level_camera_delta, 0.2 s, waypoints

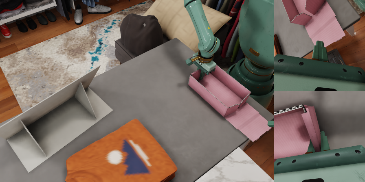R 310 908 818, 1 100 0, -57 1 82, 9. L 533 843 505, -53 75 39, 76 63 -16, 0. Base. Camera 925, 0 78 62, 100 0 0

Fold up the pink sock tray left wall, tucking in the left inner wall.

R507501491500500500495 L512516483501514512501 B500500500
